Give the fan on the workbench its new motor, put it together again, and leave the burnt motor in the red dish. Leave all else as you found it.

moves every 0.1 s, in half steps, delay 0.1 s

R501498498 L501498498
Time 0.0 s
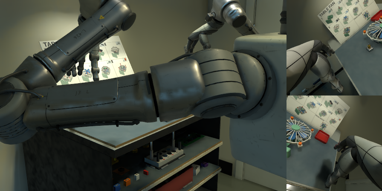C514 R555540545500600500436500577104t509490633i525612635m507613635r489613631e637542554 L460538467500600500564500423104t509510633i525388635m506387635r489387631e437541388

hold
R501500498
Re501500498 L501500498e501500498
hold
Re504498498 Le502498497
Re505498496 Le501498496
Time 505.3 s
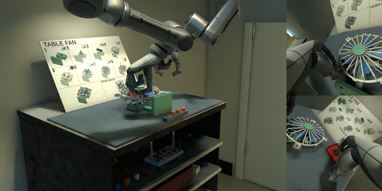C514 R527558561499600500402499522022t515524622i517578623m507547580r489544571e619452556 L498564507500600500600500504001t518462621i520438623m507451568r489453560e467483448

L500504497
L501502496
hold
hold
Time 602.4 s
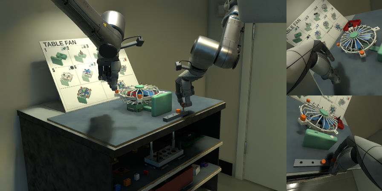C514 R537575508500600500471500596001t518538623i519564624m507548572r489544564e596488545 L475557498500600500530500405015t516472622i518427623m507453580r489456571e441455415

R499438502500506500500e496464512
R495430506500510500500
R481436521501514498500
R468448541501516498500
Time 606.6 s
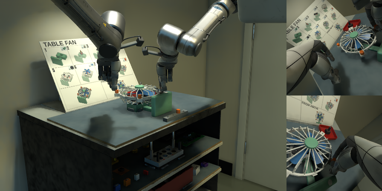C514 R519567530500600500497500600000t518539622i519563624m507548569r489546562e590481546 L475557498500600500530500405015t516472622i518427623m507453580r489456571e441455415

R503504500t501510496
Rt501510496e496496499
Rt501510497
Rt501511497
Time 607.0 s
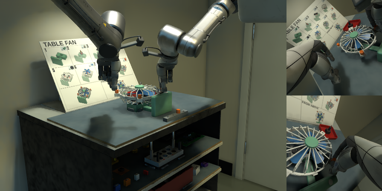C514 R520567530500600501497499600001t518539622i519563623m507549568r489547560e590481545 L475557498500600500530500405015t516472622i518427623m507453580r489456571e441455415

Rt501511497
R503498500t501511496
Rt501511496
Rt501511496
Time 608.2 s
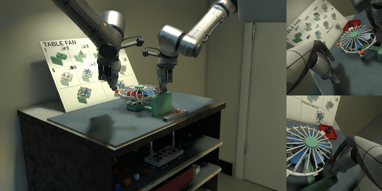C514 R519568530500600501497500600004t517536622i519564624m507549568r489547560e590481545 L475557498500600500530500405015t516472622i518427623m507453580r489456571e441455415

R503490500t499496500i499505500
R504472498t499492500i499508500m500499505r500498505
R505456494500498500500i499507500m500499506
R507446485500494500500m500500506r500499506
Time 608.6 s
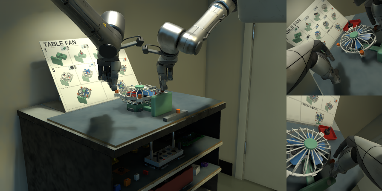C514 R520564530500600500497500600012t516531623i518570624m507548571r489545563e590479546 L475557498500600500530500405015t516472622i518427623m507453580r489456571e441455415

R516450467500488500500m500500506r500499506e503470510
R532464436500484500500m500499506r500499505e499482504
R544480410500482500500r500499504e494500498
R551496398498480499500e490522490
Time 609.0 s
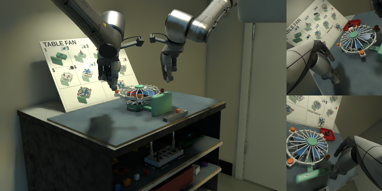C514 R524555520499600501487499599016t516528623i518573624m507547579r489544570e591474548 L475557498500600500530500405015t516472622i518427623m507453580r489456571e441455415

R544520407498480499500e487536485
R532552436498482499500e491544483
R517570465498486499500e496546482
R508566486e501540486
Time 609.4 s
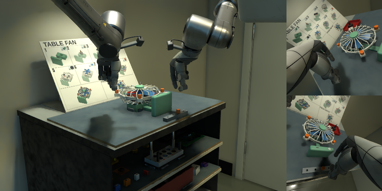C514 R532562504500600500474500596016t516528623i518573624m507547579r489544571e589481545 L475557498500600500530500405015t516472622i518427623m507453580r489456571e441455415

R505548496500496500500e502526491
R503522500
hold
R501498498
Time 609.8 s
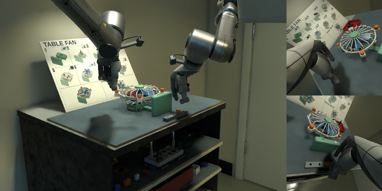C514 R532570503500600500471500596016t516528623i518573624m507547579r489544571e589487543 L475557498500600500530500405015t516472622i518427623m507453580r489456571e441455415

hold
R501508498t500502500i500499500
R501528498500502500500t501505499i501496499r500500499
R500542500t500501500i500499500r499500500
R500542500t500501500i500499500r500500501
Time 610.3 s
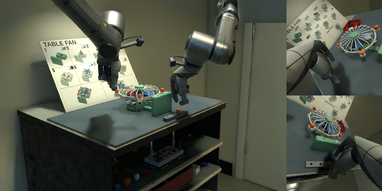C514 R532573503500600500472500596013t516530622i518572623m507547579r489544571e589489542 L475557498500600500530500405015t516472622i518427623m507453580r489456571e441455415

R503530500r500500501e498512493
hold
R501502498
hold
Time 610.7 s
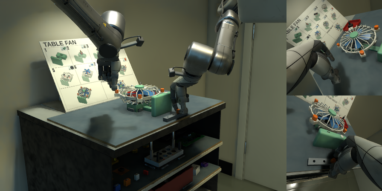C514 R532580503500600500472500596012t516531622i518571623m507547580r489544572e589492540 L475557498500600500530500405015t516472622i518427623m507453580r489456571e441455415

hold
Rt500503500i500497500
Rt501505500i501495500
Rt501505500
R501498498500498500500t501505500i501495500
Rt501505500i500495500
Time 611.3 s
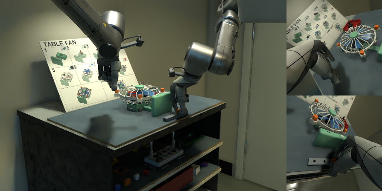C514 R532580503500600500472500596006t517535622i519567624m507547580r489544572e589492540 L475557498500600500530500405015t516472622i518427623m507453580r489456571e441455415

R503498500500500500500t501505500i500495500
Rt500502499i500499499r500500499
Rt500504498i501497498m500500498r500500497
Rm500500496
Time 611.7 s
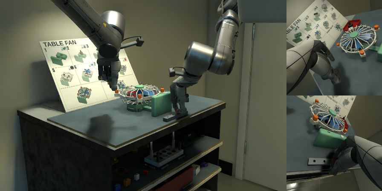C514 R532580503500600500471500596001t518538623i518564624m507547580r489544572e589492540 L475557498500600500530500405015t516472622i518427623m507453580r489456571e441455415

Rt500504499i500495498r500500497
Rt500504499i500495498m500500497r500500497
Rt500504499m500500497r500500497
hold
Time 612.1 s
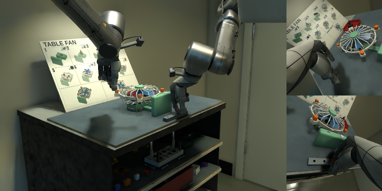C514 R532580503500600500471500596001t518538622i519564623m507547575r489544568e589492540 L475557498500600500530500405015t516472622i518427623m507453580r489456571e441455415

Rt500504499m500501497r500501498
hold
hold
R501478498
R501458498
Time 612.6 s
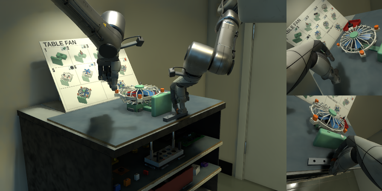C514 R532580503500600500471500596002t518538622i519564623m507548572r489545565e589492540 L475557498500600500530500405015t516472622i518427623m507453580r489456571e441455415

R501446498500498500500e499466514
R502442501500494500500e499458517
R499430504500480500500e506440525
R494422511500466500500e513420533
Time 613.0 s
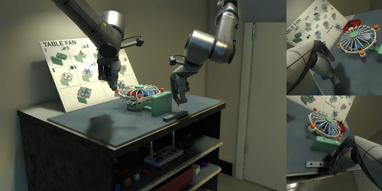C514 R532569503500600500469500595002t518538622i519564623m507548572r489545565e589486543 L475557498500600500530500405015t516472622i518427623m507453580r489456571e441455415

R480430530500454500500e525406537
R465450552500446500500e539406535
R449472576500442500500e547412531
R436488592497438500500e546426523
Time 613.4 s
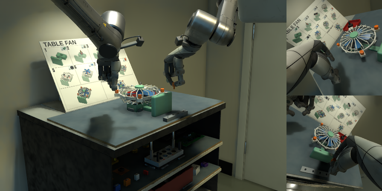C514 R527556509500600500441500581002t518538622i519564623m507548572r489545565e594468550 L475557498500600500530500405015t516472622i518427623m507453580r489456571e441455415

R432496601497434500500e541440516
R431496603499434502500e524452508
R431498603500438503500e496464502
R433498600499440504500e478472496
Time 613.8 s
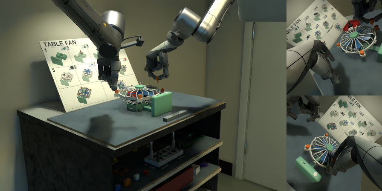C514 R513555530502600500411501545002t518538622i519564623m507548572r489545565e600454553 L475557499500600500530500405015t516472622i518427623m507453580r489456571e441455415

R440504590498446503500e460484489
R450512575499454502500e451504488
R468526548500466503500
R484536523500478503500
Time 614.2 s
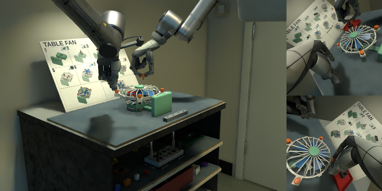C514 R500556549501600500400501507002t518538622i519564623m507548572r489545565e593449551 L475557499500600500530500405015t516472622i518427623m507453580r489456571e441455415

R497526508t500504499r500501499
Rt500504499
Rt500504499
Rt500504499
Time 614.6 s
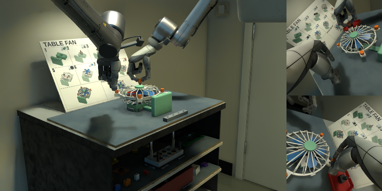C514 R498561552500600500400500497002t518538622i519564623m507548572r489545564e590454550 L475557499500600500530500405015t516472622i518427623m507453580r489456571e441455415

Rt500504499
R498502499t500504499
R496504499t499504499
R498504499t499504499
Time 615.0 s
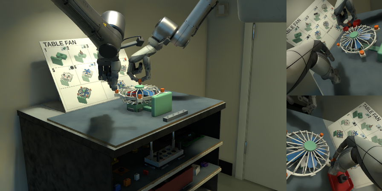C514 R497562552500600500400500497002t518538622i519564623m507548572r489546564e590455550 L475557498500600500530500405015t516472622i518427623m507453580r489456571e441455415

R501504498t499504499
R503506500t499504499
R501506498t499504499
Rt499504498
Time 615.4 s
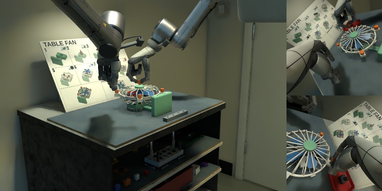C514 R497563552500600500400500497002t518538623i519564623m507548572r489546564e589456550 L475557498500600500530500405015t516472622i518427623m507453580r489456571e441455415

Rt499504498
Rt499504499
Rt499504499
Rt499504499
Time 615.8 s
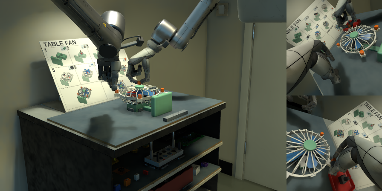C514 R497564552500600500400500497002t518538622i519564623m507548572r489546564e589457550 L475557498500600500530500405015t516472622i518427623m507453580r489456571e441455415

Rt499504499
R504498498t499504499
Rt499504499
R504498498t499505499i501496499
Rt499505499
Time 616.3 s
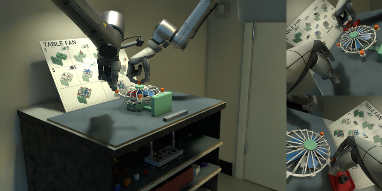C514 R497564552500600500400500497002t518538623i519564623m507548572r489546564e589457550 L475557498500600500530500405015t516472622i518427623m507453580r489456571e441455415

Rt499504498
Rt499504498
R501500498t499504498
R503502500t499504499
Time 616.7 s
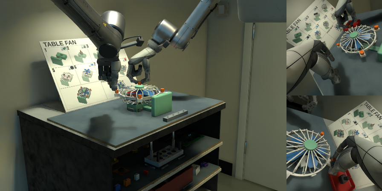C514 R497564552500600500400500497001t518538622i519564624m507548572r489546564e590457550 L475557498500600500530500405015t516472622i518427623m507453580r489456571e441455415

R504504498t499504499
R504504498t499504499
R501506498t499504499
R501506498t499504499
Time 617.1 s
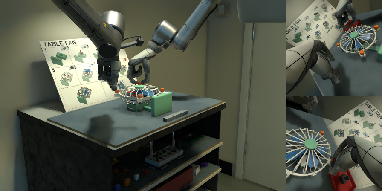C514 R497565552500600500400500497001t518538622i519564624m507548572r489546564e590458550 L475557498500600500530500405015t516472622i518427623m507453580r489456571e441455415

Rt499504499
Rt499504499
Rt499504498
Rt499504498
